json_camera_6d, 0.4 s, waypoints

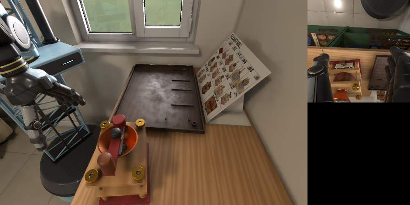R -307 55 481, 20 75 63, 11 -66 74, 152, tips 0 -93 176, 30 90 178, 0 90 178, -30 90 178. Camera 1364, -3 -75 -66
{"arm": {"position": [-0.307, 0.055, 0.481], "rotation": [-0.973, 0.078, 0.219, 0.115, -0.658, 0.744], "gripper": 0.152, "thumb": [0.000, -0.093, 0.176], "index": [0.030, 0.090, 0.178], "middle": [0.000, 0.090, 0.178], "ring": [-0.030, 0.090, 0.178]}}

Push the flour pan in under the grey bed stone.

{"done": true}
